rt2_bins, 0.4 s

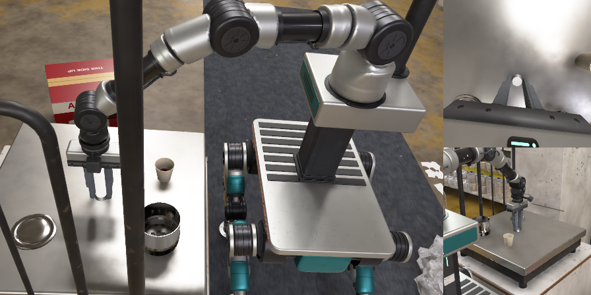R 150 -630 165, 0 0 -100, -1 100 0, 32. Camera 876 -440 1025, -73 11 -67, 4 99 12

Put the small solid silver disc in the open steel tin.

0 129 136 128 128 128 128 198
